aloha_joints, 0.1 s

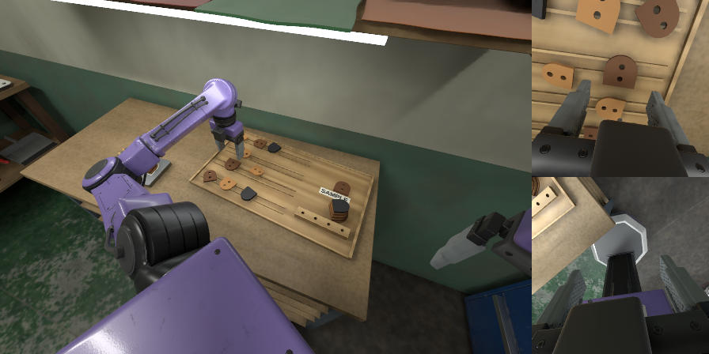R joints 168 25 54 114 5 -97 88, 326 -66 328, 0 0 -100, 0 -100 0, 94. L joints 145 115 48 109 -57 -134 -112, 352 547 80, 0 0 -100, -32 95 0, 71. Torso joints 706. Base. Head 50 51. Camera 99 58 596, 41 48 -78, 77 -64 0
[2.532, 2.010, 0.837, 1.906, -0.993, -2.339, -1.949, 0.76, 2.938, 0.432, 0.947, 1.989, 0.089, -1.684, 1.537, 1.00, 0.706, 0.000, 0.000, 0.000, 0.871, 0.888]

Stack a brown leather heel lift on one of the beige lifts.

[2.545, 2.035, 0.798, 1.906, -1.049, -2.302, -1.974, 0.69, 2.938, 0.432, 0.947, 1.989, 0.089, -1.685, 1.537, 1.00, 0.706, 0.000, 0.000, 0.000, 0.870, 0.888]
